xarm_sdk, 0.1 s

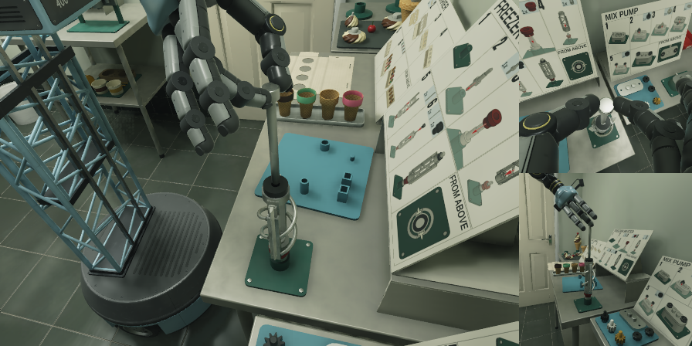R 606 -348 404, 63 -36 -69, -49 -87 0, 14, tips 0 -19 175, 30 95 176, 0 18 178, -30 95 176. Camera 655 -671 588, -15 69 -71, 99 13 -8
arm.set_servo_cartesian([606.2, -347.6, 404.3, 179.9, -46.0, -29.5])
arm.set_gripper_position(78)
arm.move_thumb(0.0, -18.9, 175.0)
arm.move_index(30.3, 94.6, 176.2)
arm.move_middle(0.0, 18.3, 177.5)
arm.move_ring(-30.3, 94.7, 176.1)

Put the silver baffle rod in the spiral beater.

arm.set_servo_cartesian([607.3, -348.0, 399.3, 179.5, -46.4, -29.7])
arm.set_gripper_position(0)
arm.move_thumb(0.0, 8.2, 161.7)
arm.move_index(30.3, 94.2, 176.3)
arm.move_middle(0.0, -23.8, 153.5)
arm.move_ring(-30.3, 94.5, 176.2)
